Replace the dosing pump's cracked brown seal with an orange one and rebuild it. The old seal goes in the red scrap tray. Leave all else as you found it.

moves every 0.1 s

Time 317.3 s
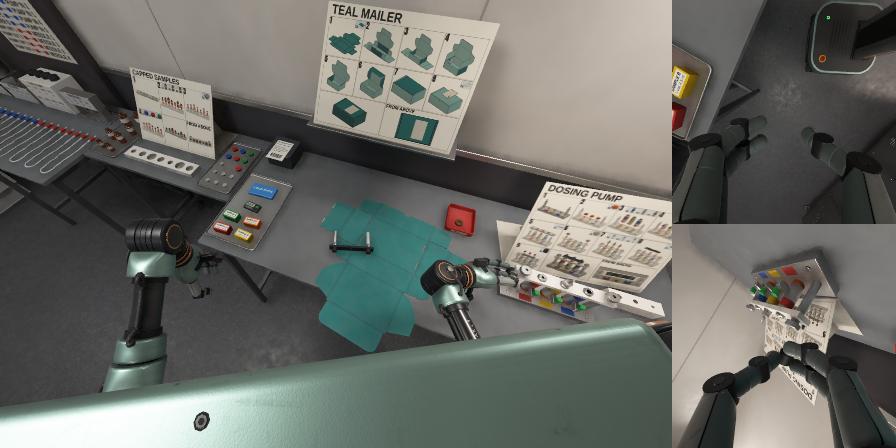C557 R617660314594527520467560573005t500488644i512507645m488513646e572625227 L413660309500600501512501401037t500528646i512474647m488474646e415625233 E493557

R525499488469484482500
R526498488468484481500
R525497488469485482500
R526497487468485481500
R527497486468486480500
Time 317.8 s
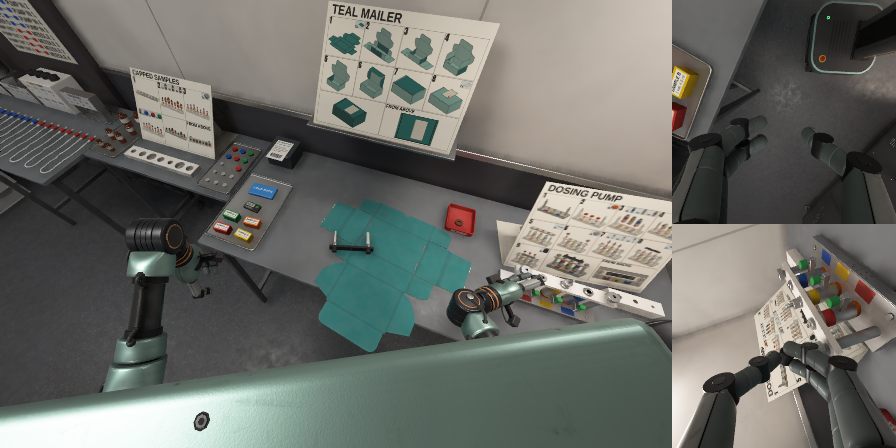C557 R631659308592510537484598514004t500488644i512507645m488513646e586618217 L413660309500600501512501401037t500528646i512474647m488474646e415625233 E493557

R527497485468487479500
R527497486469488479500
R528497487469489479500
R529497487469489478500i500497499
R530497486468489477500
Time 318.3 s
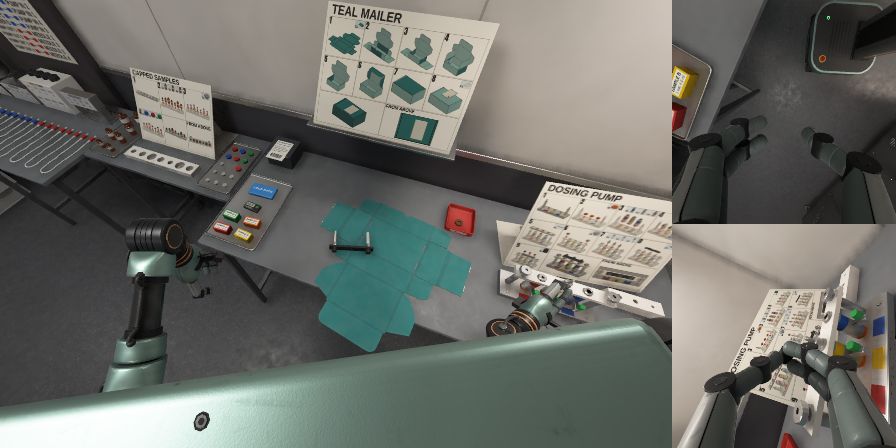C557 R647657302584501554527586457001t500490643i512507645m488511646e603605211 L413660309500600501512501401037t500528646i512474647m488474646e415625233 E493557

R531496486469490477500
R532495486470491477500
R534496485470491477500
R537497484470490476500
R540498487471490475500
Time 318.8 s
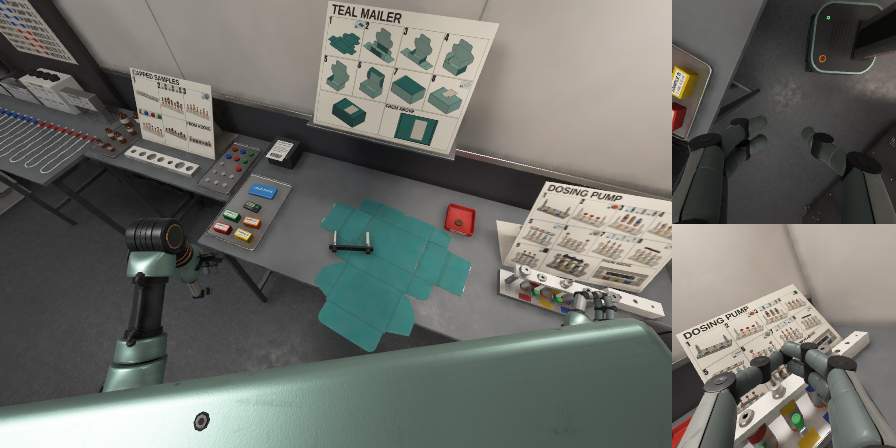C557 R663656295574501568563537431001t500490643i512507645m488511646e618588212 L413660309500600501512501401037t500528646i512474647m488474646e415625233 E493557

R542501491473491476500
R545506499482495484500
R547511505492498493500
R538514508t500506498i500495498m500495499
R526515507500500500500i500495498m500498500
